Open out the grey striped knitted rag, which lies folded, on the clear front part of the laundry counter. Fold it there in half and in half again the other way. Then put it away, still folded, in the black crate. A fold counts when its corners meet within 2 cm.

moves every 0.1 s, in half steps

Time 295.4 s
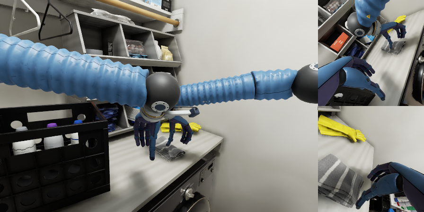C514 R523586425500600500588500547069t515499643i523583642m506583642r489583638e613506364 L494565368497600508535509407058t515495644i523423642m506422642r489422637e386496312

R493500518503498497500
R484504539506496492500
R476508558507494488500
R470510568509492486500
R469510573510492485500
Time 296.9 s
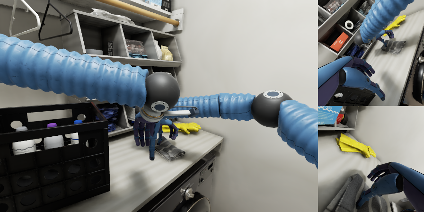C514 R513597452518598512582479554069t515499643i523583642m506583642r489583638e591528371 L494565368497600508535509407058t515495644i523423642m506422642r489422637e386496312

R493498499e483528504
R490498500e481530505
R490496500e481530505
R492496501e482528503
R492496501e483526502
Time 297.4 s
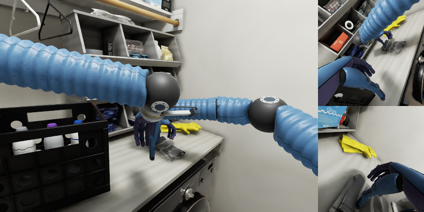C514 R510597453517598512582479554069t515499643i523583642m506583642r489583638e589533372 L494565368497600508535509407058t515495644i523423642m506422642r489422637e386496312

Re483520502
hold
R503496497
hold
hold
R503472497t500503500i500497500m500497500r500496500e492508501
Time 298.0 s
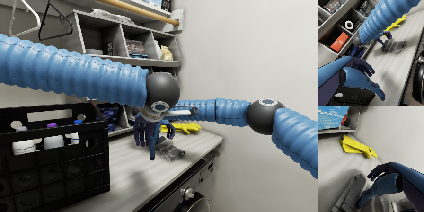C514 R509596453518598512582479554068t515500643i523583642m506583642r489583638e588535373 L494565368497600508535509407058t515495644i523423642m506422642r489422637e386496312

R505450497499504504500t500505501i500495500m500495500r500495500e494500501
R517446488495518519500t500501500i500499500m499500500e516502503
R529458477491532534500t500508502i500495500m500498500r500495500e533506507
R533472473487538541500t500501500i500499500r500499500e547494502
R534480471489540542500t500505501i500497500m500498500r500501500e551474498
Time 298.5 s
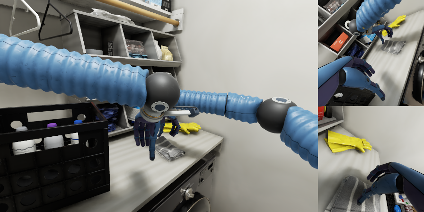C514 R513587448495600503594503534057t515506644i523577642m506579642r489577638e597533373 L494565368497600508535509407058t515495644i523423642m506422642r489422637e386495312

R533484470489542542500t500498499i500501500m500499500e552458493
R531490469488544540500m500499500e554452488
R531492466489548532500e550466489
R529496462491552526500e549496497
R526506462492556516500e541518500
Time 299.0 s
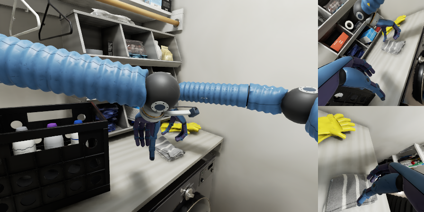C514 R519585440467594505594533491058t515505644i523578642m506578642r489579638e614524371 L494565368497600508535509407058t515495644i523423642m506422642r489422637e385496311

R525512463492558509500e526520503
R520514462493558499500e503496500
R516514461494558492500e488478495
R513514462493558489500e483486499
R514514465493556489500e487504503
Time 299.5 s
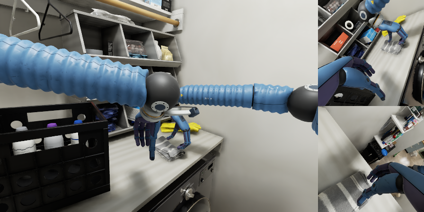C514 R523589432476596516577529443058t515505644i523578642m506578642r489579638e618522370 L494565368497600508534509407058t515495644i523423642m506422642r489422637e385496311

R516512471493548489500e492512504
R513510477494538492500e492512504
R510506485497528495500
R507504488498518496500
R503500490498508499500
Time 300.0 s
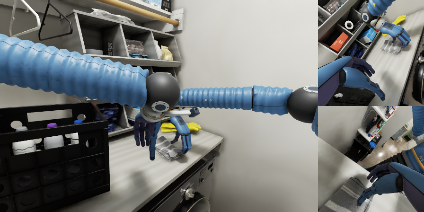C514 R526592427487598518559522423058t515505644i523578642m506578642r489579638e618523370 L494565368497600508535509407058t515495644i523423642m506422642r489422637e386496312

hold
hold
R503496500
hold
R504506495
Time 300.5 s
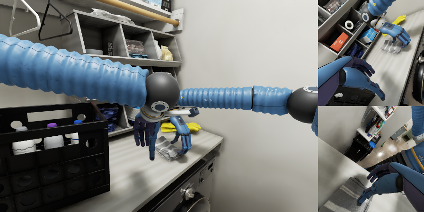C514 R526592427487598518559522422058t515505644i523578642m506578642r489579638e618523370 L494565368497600508535509407058t515495644i523423642m506422642r489422637e385496312

R505522491
R505532491502500501500
R504530493
R504526493
R502524494
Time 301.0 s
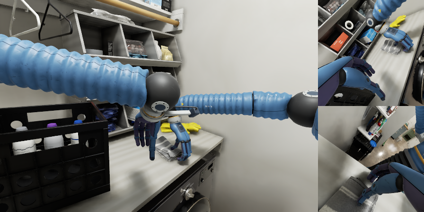C514 R527601426486597518559523423058t515505644i523578642m506578642r489579638e620527371 L494565368497600508535509407058t515495644i523423642m506422642r489422637e385496312

R503516497
hold
Rt499499500
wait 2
R500498500502500501500t500504500i500497500m500497500r500496500
R499498502503500503500i500495500m500495500r500495500
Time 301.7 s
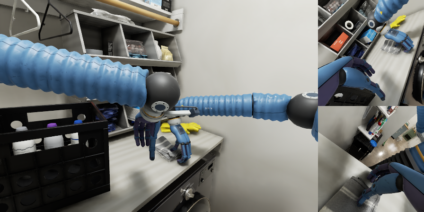C514 R526602426486597519559523423057t515505644i523577642m506577642r489578638e620528371 L494565368497600508535509407058t515495644i523423642m506422642r489422637e385496312

R499498502505500504500t500505500i500495500m500495500r500495500
R499498502505500504500t500505500i500495500m500495500r500494500
R499498502505500504500t499505500i500495500m500495500r500494500
R499498502505500504500t499505500i500495500m500495500r500494500
R500498503505500504500t499505500i500495500m500495500r500494500
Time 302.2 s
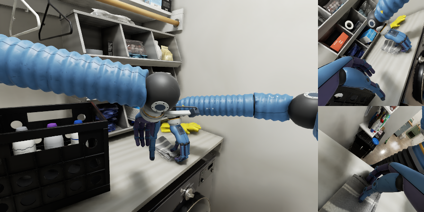C514 R525602427483596523558529424040t515514644i523569642m506569642r489568638e621528371 L494565368497600508535509407058t515495644i523423642m506422642r489422637e385496312

R502498501506500505500t499505500i500495500m500495500r500494500
R500498500508500506500t500505500i500495500m500495500r500494500
R500498500508500506500t500505500i500495500m500495500r500494500
R499498502508500506500t500505500i500495500m500495500r500494500
R499498502509500508500t500505500i500494500m500495500r500494500
